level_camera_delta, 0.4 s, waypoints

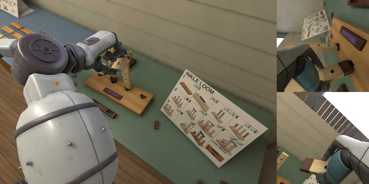R -81 360 382, 33 91 27, 50 -41 76, 22, tips 22 29 153, 23 87 154, 9 56 79. L -193 722 715, 50 60 62, -83 11 55, 23, tips 22 -28 153, 23 -86 155, 9 -56 78. Base. Camera 1637, -2 81 59, 100 3 0

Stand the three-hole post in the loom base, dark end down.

R500500500500500500485t502525494i504475493m500500500 L494500491511498494485t501474493i504525493m500500500 B500500500
